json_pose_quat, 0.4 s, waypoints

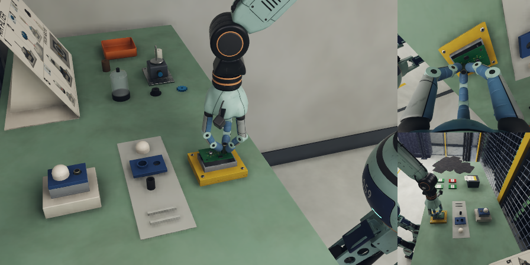R 411 -40 60, 1 0 -100, 66 -75 1, 9, tips 0 -12 146, 11 6 146, -11 6 147. Base. Camera 552 716 620, -9 -82 -57, -99 12 -1
{"arm": {"position": [0.411, -0.040, 0.060], "rotation": [0.002, 0.935, 0.356, 0.003], "gripper": 0.009, "thumb": [0.000, -0.012, 0.146], "index": [0.011, 0.006, 0.146], "middle": [-0.011, 0.006, 0.147]}, "base": [0.000, 0.000, 0.000]}

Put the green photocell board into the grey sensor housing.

{"arm": {"position": [0.410, -0.038, 0.059], "rotation": [0.002, 0.933, 0.361, 0.003], "gripper": 0.000, "thumb": [0.000, -0.005, 0.143], "index": [0.001, 0.000, 0.140], "middle": [0.001, -0.001, 0.140]}}
